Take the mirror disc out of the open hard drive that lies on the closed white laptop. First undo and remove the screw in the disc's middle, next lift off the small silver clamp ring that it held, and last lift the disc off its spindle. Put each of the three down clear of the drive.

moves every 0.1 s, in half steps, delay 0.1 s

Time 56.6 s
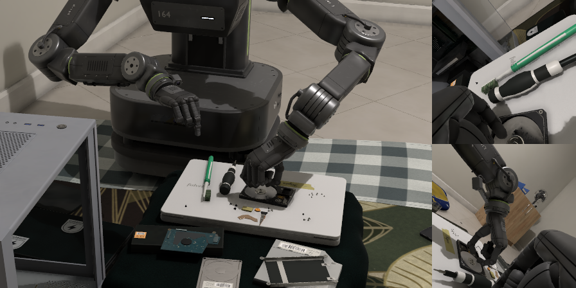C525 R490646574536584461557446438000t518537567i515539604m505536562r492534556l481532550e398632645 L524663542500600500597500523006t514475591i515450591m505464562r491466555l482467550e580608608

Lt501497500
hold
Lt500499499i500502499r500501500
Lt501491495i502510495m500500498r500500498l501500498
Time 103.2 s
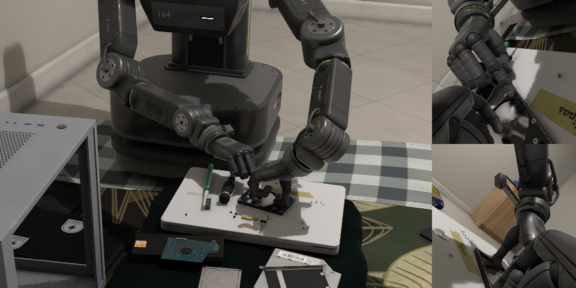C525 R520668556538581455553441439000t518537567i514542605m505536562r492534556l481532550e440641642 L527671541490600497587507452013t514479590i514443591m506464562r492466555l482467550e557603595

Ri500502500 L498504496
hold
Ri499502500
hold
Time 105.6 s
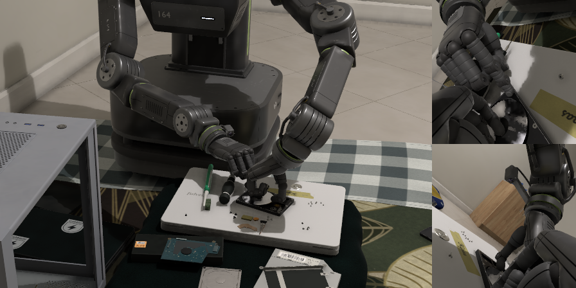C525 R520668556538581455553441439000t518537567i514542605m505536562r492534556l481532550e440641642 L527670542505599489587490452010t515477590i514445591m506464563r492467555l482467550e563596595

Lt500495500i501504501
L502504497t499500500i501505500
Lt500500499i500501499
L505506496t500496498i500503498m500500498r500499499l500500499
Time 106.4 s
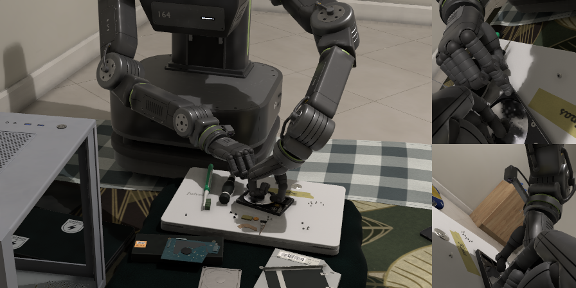C525 R520668556538581455553441439000t518537567i514543605m505536562r492534556l481532550e440641642 L527670541505599489587490452003t515472589i515449591m506463560r492467553l482467548e563597595

Lt500499500i500503499r500500498
Lt500498500m500500497r500500498l500500498
Li501503499r500499498
Lt500498500m500500498
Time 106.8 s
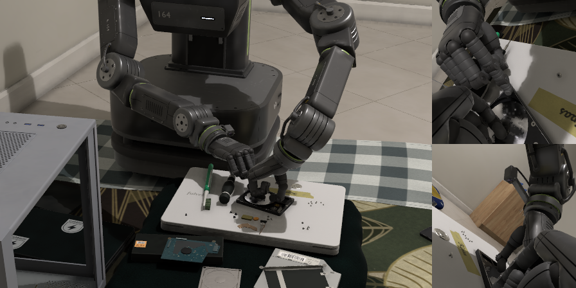C525 R520668556538581455553441439000t518537567i514543605m505536562r492534556l481532550e440641642 L527670541505599489587490452001t515470589i515450591m506463556r492466550l483467546e563597595

Li501503499m500499498l500499499
Ri500502500 Li500503499r499499499
Lt500499500i500504499
Ri500502500 Ll500499499
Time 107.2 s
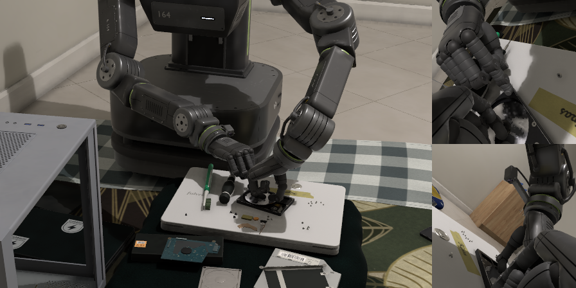C525 R520668556538581455553441439000t518537567i514543605m505536562r492534556l481532550e440641642 L527670541505599489587490452000t515469589i516451591m506462554r492465549l482466544e563597595

Lt500498500r500499499
Ri499502500 Li501503499
Lt500498500
hold
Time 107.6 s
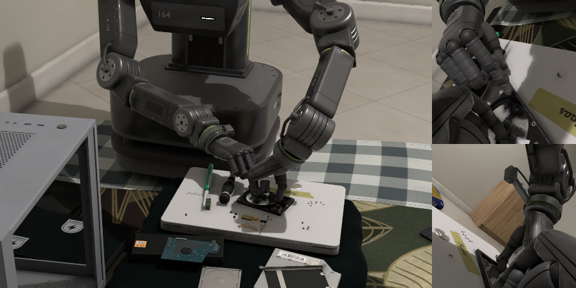C525 R520668556538581455553441439000t518537567i514543605m505536562r492534556l481532550e440641642 L527670541505599489587490452000t515467588i516454591m506462554r492464548l482465544e563597595

Lt500498500i500503499
hold
hold
Ri500501500
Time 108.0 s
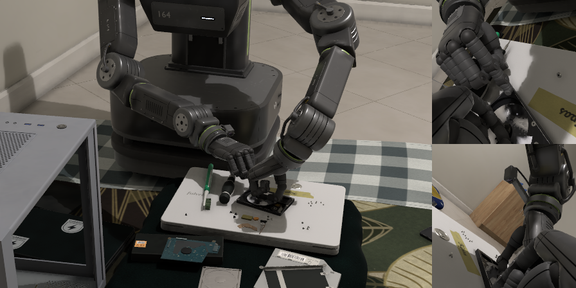C525 R520668556538581455553441439000t518537567i514543605m505536562r492534556l481532550e440641642 L527670541505599489587490452000t515465588i516455591m506462554r492464548l482465544e563597595

Lt500498500
Li501503498
L499504497
L498502496
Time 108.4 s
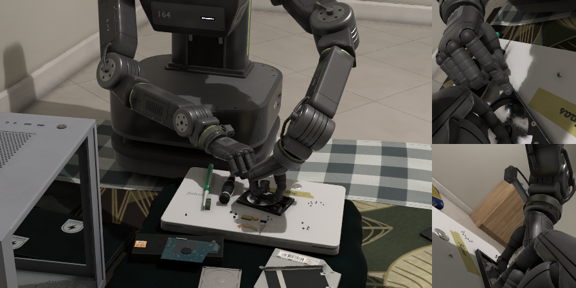C525 R520668556538581455553441439000t518537567i514542605m505536562r492534556l481532550e440641642 L527670541505599489587490452000t515465588i516455591m506462554r492464548l482465544e563597595

L497502498
L497500498
L497500498
L497498498
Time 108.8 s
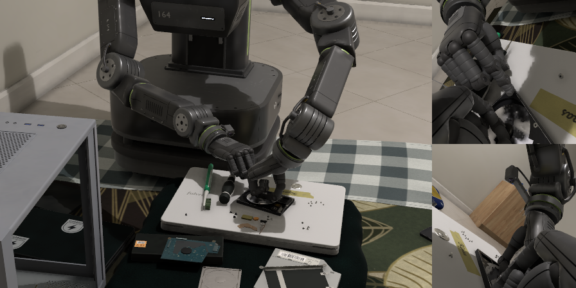C525 R520668556538581455553441439000t518537567i514542605m505536562r492534556l481532550e440641642 L527670541505599489587490452000t515465589i516455591m506462554r492464548l482465544e563596595

L497498498
L497498498
hold
hold
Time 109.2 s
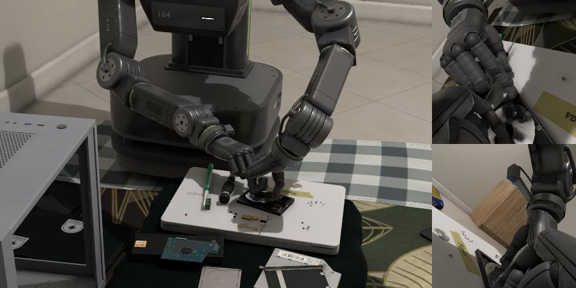C525 R520668556538581455553441439000t518537567i514542605m505536562r492534556l481532550e440641642 L526669542505599489587490452000t515465589i516455591m506462554r492464548l482465544e563596595

hold
Ri499502500 L499502497
R499502497i499502500 L499500497
R499498497 L499494497
R499494497 L502488497
R501492498 L504482498
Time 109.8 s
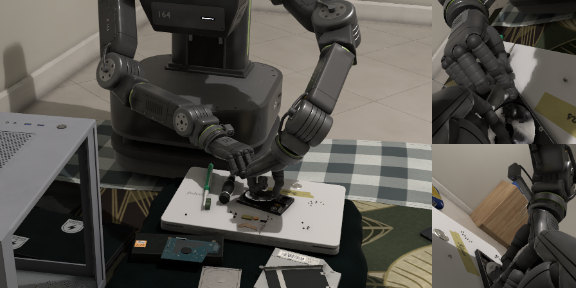C525 R520667555538581456553441438000t518537567i514542605m505536562r492534556l481532550e440641642 L526668542505599489587490452000t515465589i516455591m506462554r492464548l482465544e564595595

R500490500 L505474496
R500490500i499503500 L507468495500498500500
R498490499i499503500 L512470491503494499500
R499490497i499503500 L520476489503488499500
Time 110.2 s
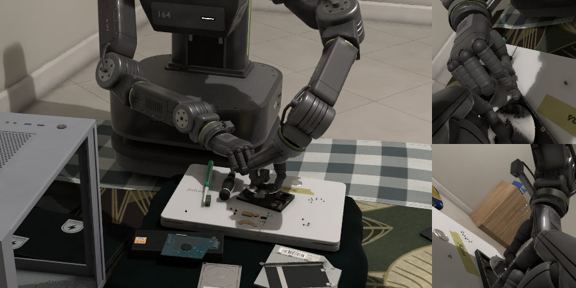C525 R520665556538581455553441439000t518537567i514542605m505536562r492534556l481532550e440641642 L528663541505599489588490453000t515465589i516455591m506462554r492464548l482465544e566592595

R499490497 L527486485503482499500
R500488500i499504500 L530494483504476500500
R492474509i499504500 L534500480504472500500
R478458522i499502500 L537504480504470500500
